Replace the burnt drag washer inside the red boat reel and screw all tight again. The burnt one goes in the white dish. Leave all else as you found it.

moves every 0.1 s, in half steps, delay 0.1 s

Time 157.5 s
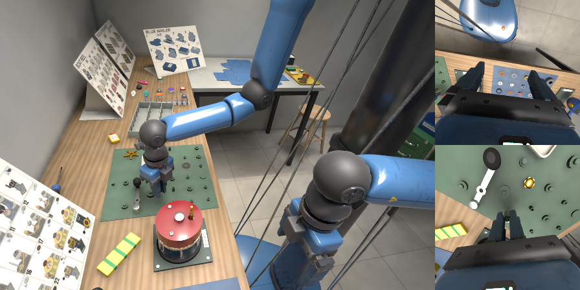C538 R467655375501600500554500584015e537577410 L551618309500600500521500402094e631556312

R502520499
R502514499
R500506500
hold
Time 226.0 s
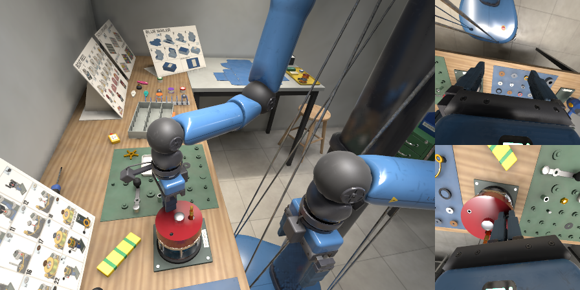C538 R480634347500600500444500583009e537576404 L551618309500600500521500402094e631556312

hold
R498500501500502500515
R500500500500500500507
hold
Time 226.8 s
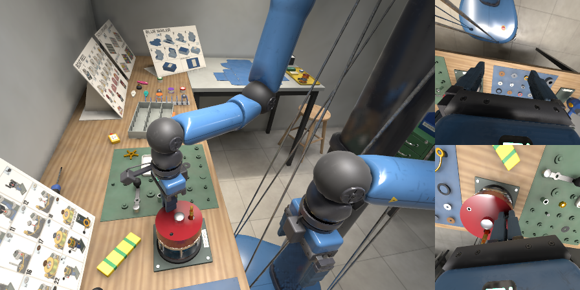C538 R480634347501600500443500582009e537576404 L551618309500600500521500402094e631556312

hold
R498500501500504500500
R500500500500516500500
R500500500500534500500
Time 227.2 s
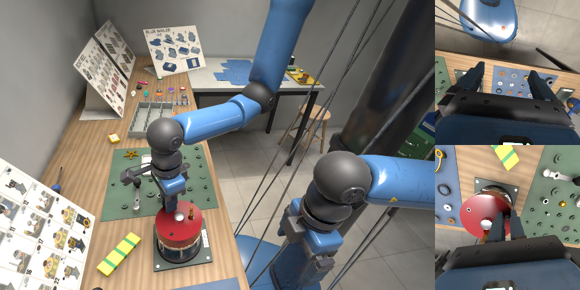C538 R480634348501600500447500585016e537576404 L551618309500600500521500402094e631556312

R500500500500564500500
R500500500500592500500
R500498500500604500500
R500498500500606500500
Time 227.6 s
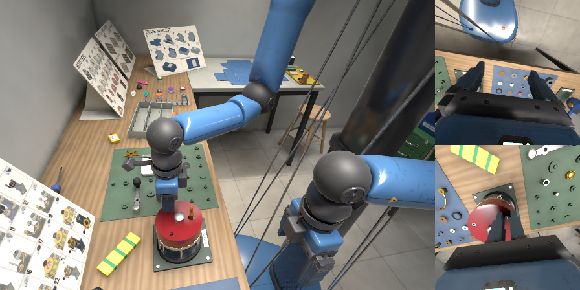C538 R480634348501600500497500600016e537576404 L551618309500600500521500402094e631556312

R500500500500606500500
R500500500500606500500
R500500500500606500500
R500500500500604500500
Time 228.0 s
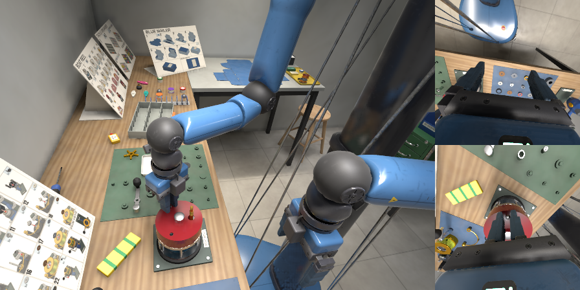C538 R480634348500600499577500564016e537577404 L551618309500600500521500402094e631556312

R500500500500604500500
R500500500500606500500
R500500500502606499500
R500498500502606499500
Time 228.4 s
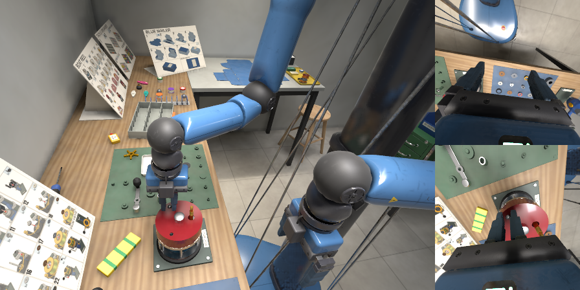C538 R480634348500600500600500499016e537577404 L551618309500600500521500402094e631556312

R500498500500606500500
R500500500500606500500
R500500500500606500500
R500500500500606500500
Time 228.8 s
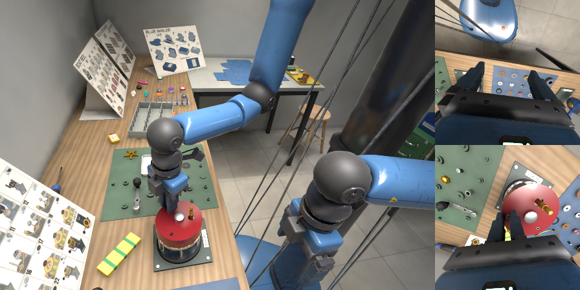C538 R480634348500600500568500427016e537576404 L551618309500600500521500402094e631556312

R500500500500606500500
R500500500500606500500
R500498500500606500500
R500498500500606500500
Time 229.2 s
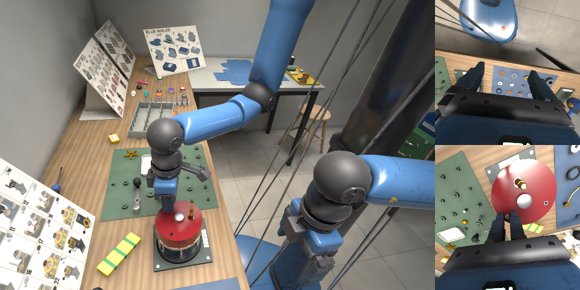C538 R480634348500600500494500400016e537576404 L551618309500600500521500402094e631556312

R500500500500606500500
R500500500500606500500
R500500500500604500500
R500500500500604500500
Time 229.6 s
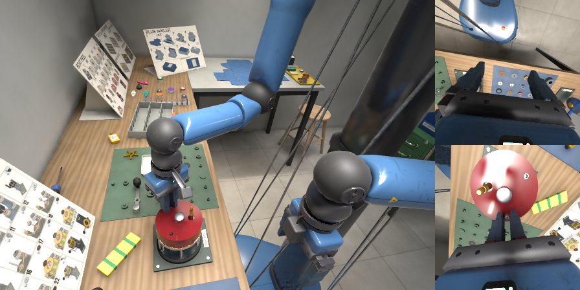C538 R480634348500600500424500435016e537576404 L551618309500600500521500402094e631556312

R500500500500606500500
R500500500500606500500
R501498502500606500500
R501498502500600500500
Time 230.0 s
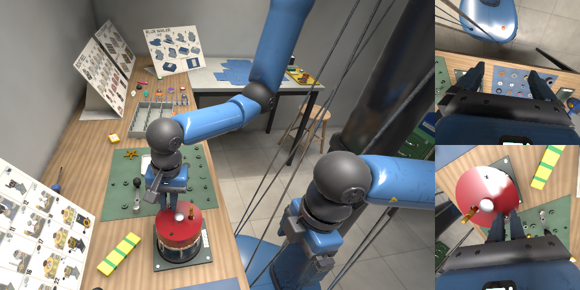C538 R480634348501600500402501520016e537576404 L551618309500600500521500402094e631556312

R500500500500576500500
R500500500500548500500
R502500499500522500500
hold
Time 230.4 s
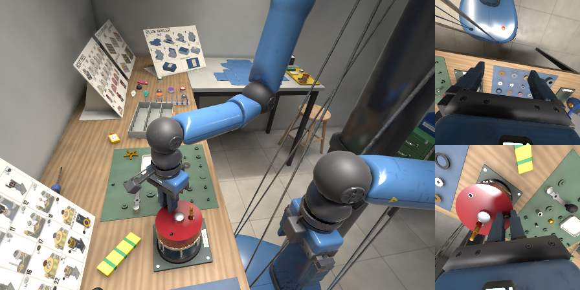C538 R480634348501600500418501557016e537576404 L551618309500600500521500402094e631556312

R500500500501500502500
R500500500501500502484
R500500500500500500500
hold
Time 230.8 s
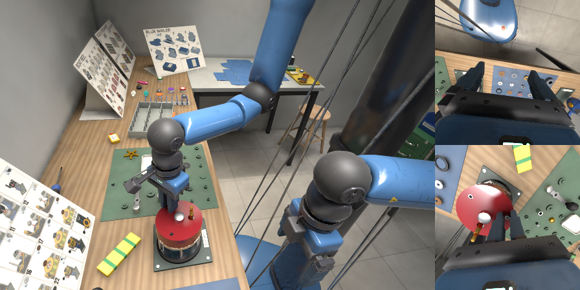C538 R480634348500600500418500558014e537576404 L551618309500600500521500402094e631556312

hold
hold
hold
R498498501500498500500
R498498501500484500500
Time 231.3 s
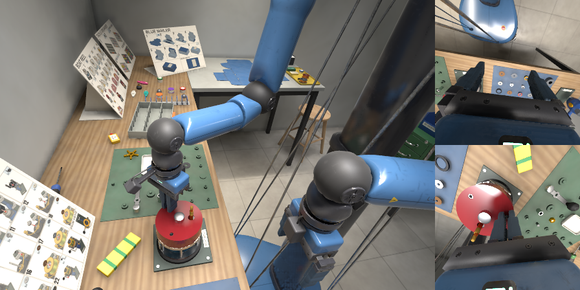C538 R480634347500600500418500557010e537576404 L551618309500600500521500402094e631556312

R498498501500466500500
R498498501500436500500
R498498501500408500500
R498498501500396500500
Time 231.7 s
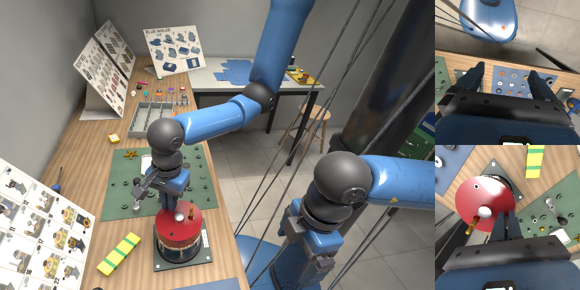C538 R480634347501600500403501524010e537576404 L551618309500600500521500402094e631556312

R498498501498394501500
R498498501500394500500
R498498501501394502500
R498498501500392500500
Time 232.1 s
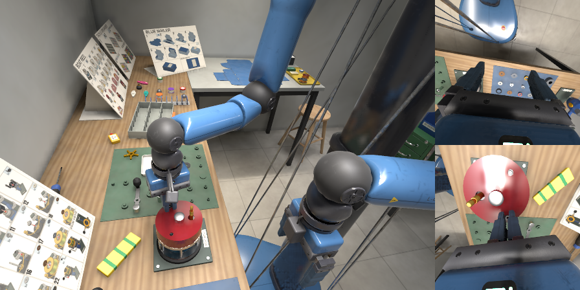C538 R480634347501600500415501447010e537576404 L551618309500600500521500402094e631556312

R497498500500392500500
R497498500498394501500
R497498500498394501500
R497498500501394502500
